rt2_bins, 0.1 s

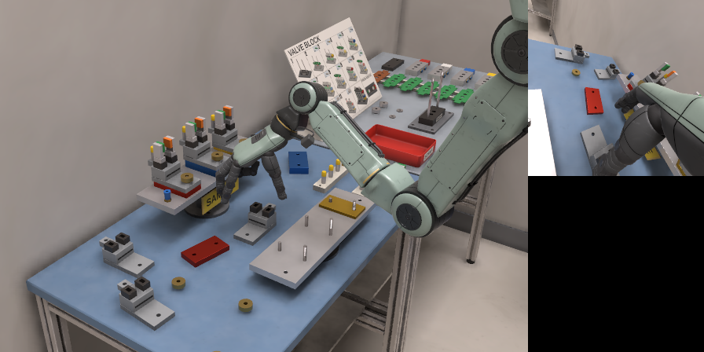R 612 -125 976, 0 0 -100, 91 41 0, 115, tips 20 -11 148, 31 123 150, 8 124 150, -13 49 79. Base. Camera 152 1074 1763, 29 -82 -50, -94 -34 0

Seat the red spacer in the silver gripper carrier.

0 128 128 120 128 128 128 1 128 128 128 128 128 128 128 128 128 128 128 128 128 128 128
